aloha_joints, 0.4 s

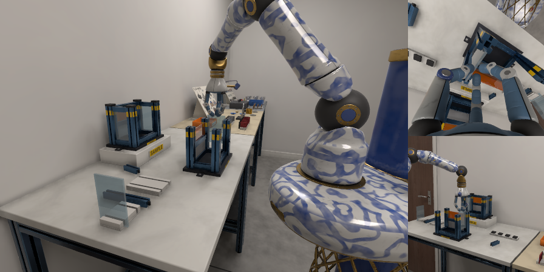R joints 28 34 -53 92 29 68 -146, 258 -438 200, 0 -1 -100, 52 85 -1, 12, tips 0 -12 147, 12 8 145, -12 8 146. Torso joints 595. Base. Camera 495 427 355, -20 -94 -28, -98 21 1
[0.494, 0.596, -0.931, 1.613, 0.509, 1.182, -2.556, 0.08, 0.000, -0.012, 0.147, 0.012, 0.008, 0.145, -0.012, 0.008, 0.146, 0.595, 0.000, 0.000, 0.000]

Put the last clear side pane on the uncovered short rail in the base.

[0.266, 0.521, -0.988, 1.690, 0.466, 1.180, -2.394, 0.12, 0.000, -0.016, 0.146, 0.014, 0.008, 0.146, -0.013, 0.009, 0.146, 0.594, 0.000, 0.000, 0.000]
